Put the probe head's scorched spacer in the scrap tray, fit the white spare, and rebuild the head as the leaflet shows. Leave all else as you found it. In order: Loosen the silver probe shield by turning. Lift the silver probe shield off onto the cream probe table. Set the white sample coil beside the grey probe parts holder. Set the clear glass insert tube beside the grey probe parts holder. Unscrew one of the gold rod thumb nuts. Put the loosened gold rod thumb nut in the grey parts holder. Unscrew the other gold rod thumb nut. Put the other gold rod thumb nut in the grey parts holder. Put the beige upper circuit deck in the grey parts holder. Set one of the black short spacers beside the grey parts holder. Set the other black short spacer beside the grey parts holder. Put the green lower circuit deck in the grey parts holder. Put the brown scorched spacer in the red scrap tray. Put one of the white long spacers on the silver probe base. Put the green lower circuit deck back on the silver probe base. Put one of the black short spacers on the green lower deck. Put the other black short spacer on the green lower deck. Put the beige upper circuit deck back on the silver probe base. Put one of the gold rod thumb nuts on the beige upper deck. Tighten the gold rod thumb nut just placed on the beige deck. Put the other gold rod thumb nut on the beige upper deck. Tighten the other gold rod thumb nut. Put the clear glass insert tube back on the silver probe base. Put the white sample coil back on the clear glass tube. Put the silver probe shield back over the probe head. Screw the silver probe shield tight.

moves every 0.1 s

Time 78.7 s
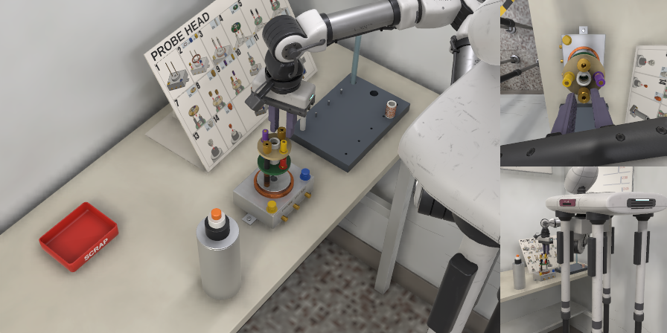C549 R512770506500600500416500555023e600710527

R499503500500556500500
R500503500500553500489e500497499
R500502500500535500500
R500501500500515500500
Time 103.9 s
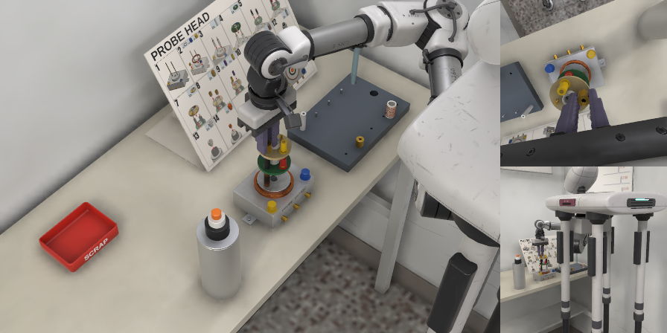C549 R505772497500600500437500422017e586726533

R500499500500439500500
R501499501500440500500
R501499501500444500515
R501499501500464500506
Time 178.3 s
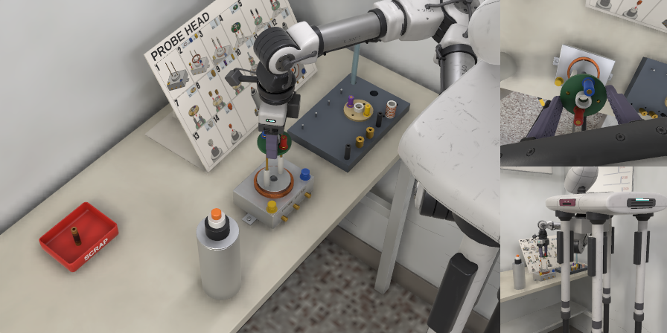C549 R508773501500600500518500598066e593721531

hold
R500507500
R499515500
R499520500
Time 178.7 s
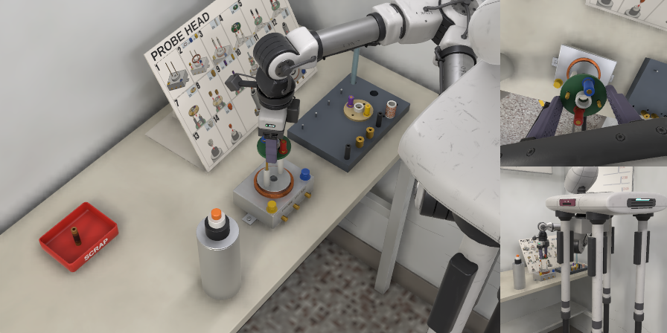C549 R508777501500600500518500598066e593723532

R500521499
R500521499
R500519499
R500513500
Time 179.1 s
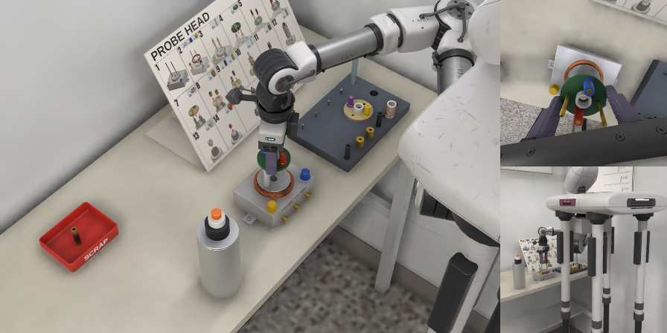C549 R508786501500600500518500598066e593727532

R500508500
R500506500
R500504500500500500514
hold
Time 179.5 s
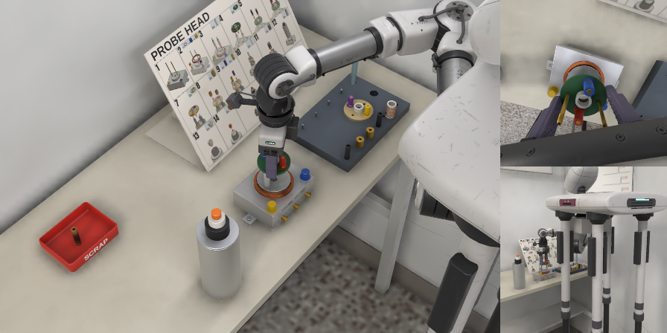C549 R508788501500600500518500598066e593728533

hold
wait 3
R500500500
hold
hold
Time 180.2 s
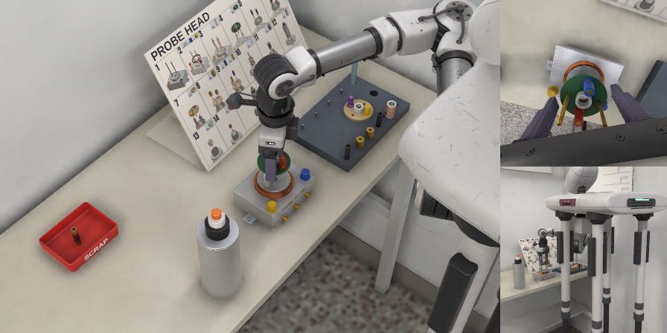C549 R508788501500600500518500598080e593728533

R500490500
R500479501
R500468501
R500462502500500500460
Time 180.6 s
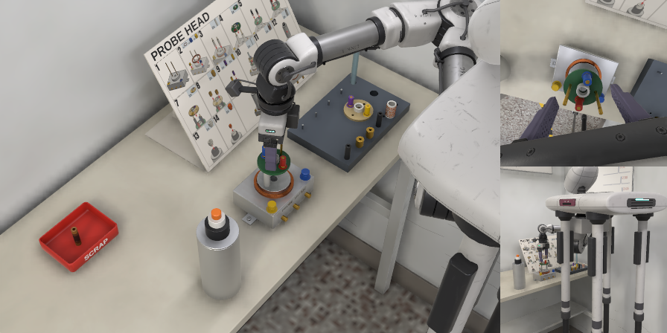C549 R508778502500600500518500598080e594724532

R504466504500500500460
R510475508500501499460
R522485518500503500500e528501495
R533492528500504500460
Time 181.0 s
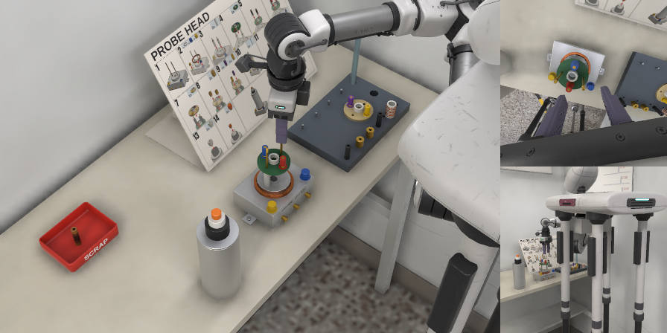C549 R515768507500600500520500598045e600720530

R540499534500506500473
R542503536500508499500
R541506536500510499500
R540507535500511500500
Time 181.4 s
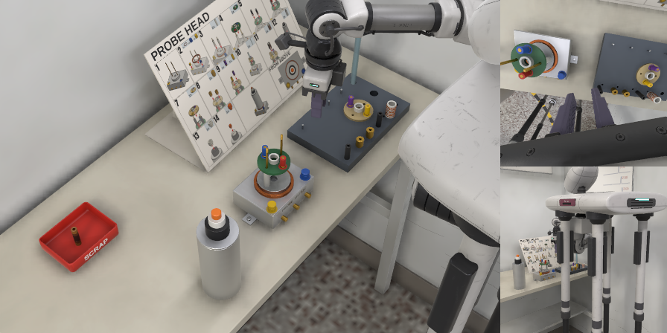C549 R531769520500600500531500595025e620724523

R539510532500513500500
R538514529500513500500
R538518529500513499500
R538521530501513499500
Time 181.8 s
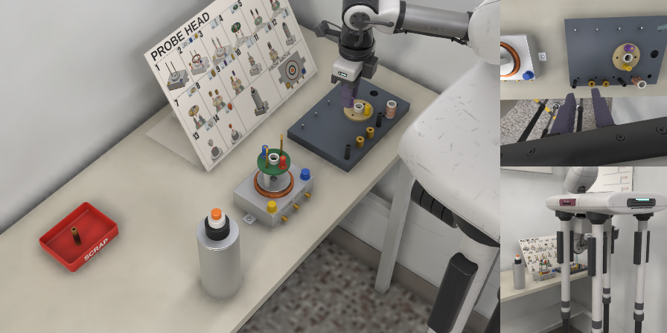C549 R550776534500600499550501587025e635729514

R537525530501512500500
R535528529500510500500e521521483
R531533527500508500500
R526536523501506499500
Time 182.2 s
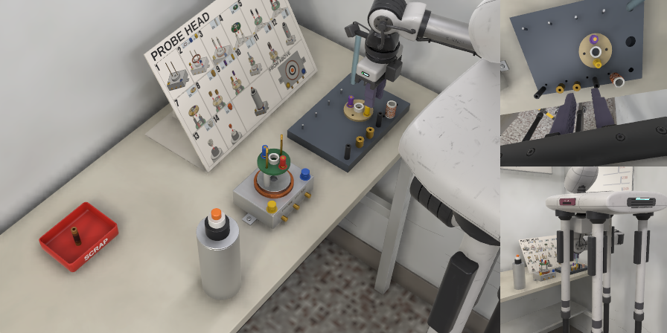C549 R565789545500600499562501579025e645737506

R517532514501504499500
R509524506500503500500
R503513502
R501504501
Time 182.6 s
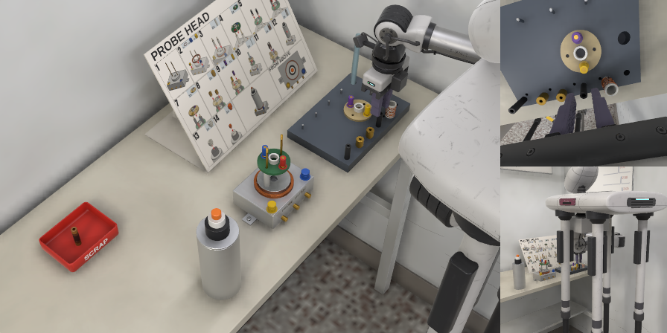C549 R568798548500600499565500576025e647742503

hold
hold
R500507500
R501514500
R501516499
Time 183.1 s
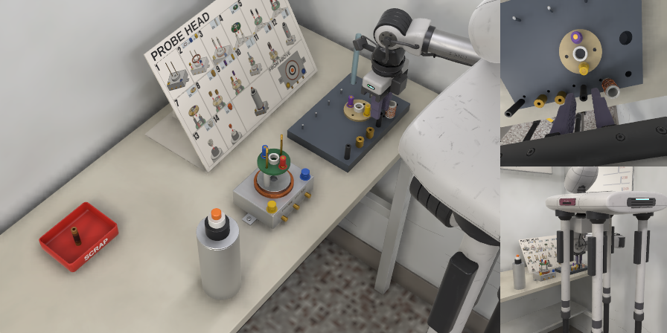C549 R568800548500600500564500576025e647743503

R501514499
R501509499
R501505500
hold
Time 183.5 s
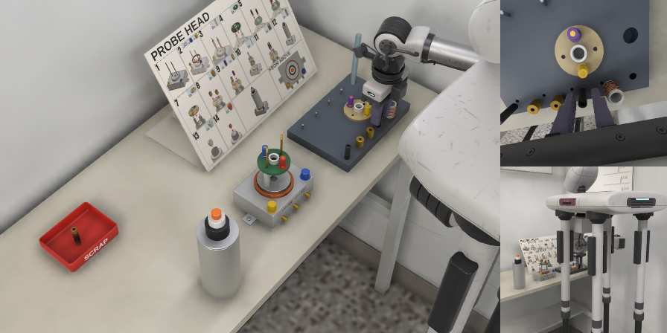C549 R569805548500600500565500576025e647745502

hold
R500500500500500500483
hold
hold
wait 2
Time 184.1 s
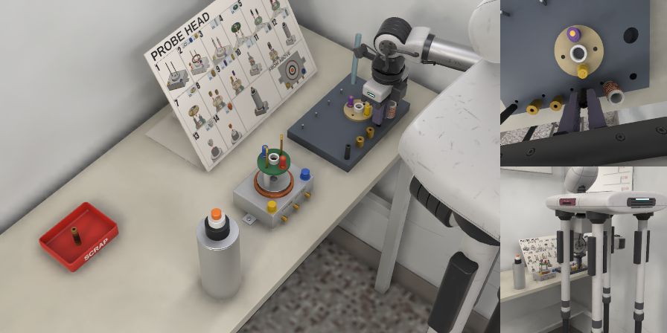C549 R569805548500600500565500576012e647745502

hold
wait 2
R499490499
R497478497
R491466492
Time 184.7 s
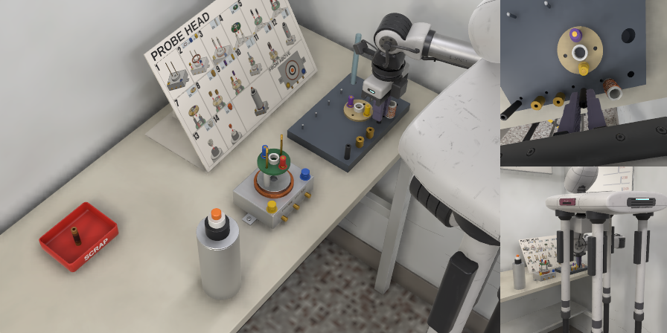C549 R568800547500600500565500576011e647743503

R484459485
R478459480
R474463476
R469467473e482483516
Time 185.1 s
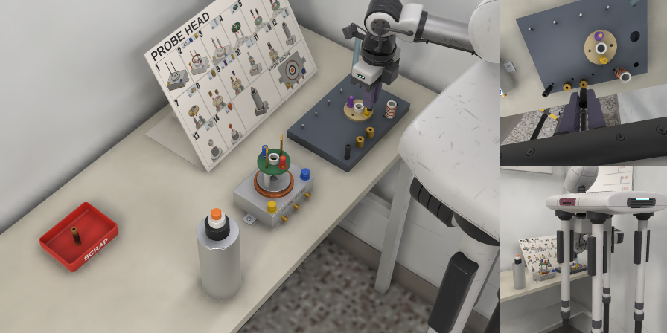C549 R559784540500600500565500576011e643734507

R466470471e478483518
R464474470e473484520
R463478470
R462481468
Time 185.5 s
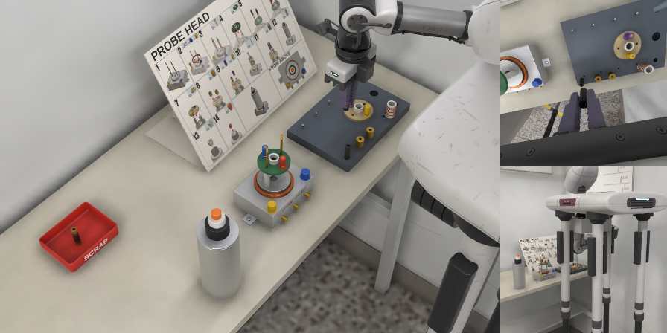C549 R544772527500600500564500576011e632727516

R462483466
R461485467
R460487468
R459489467
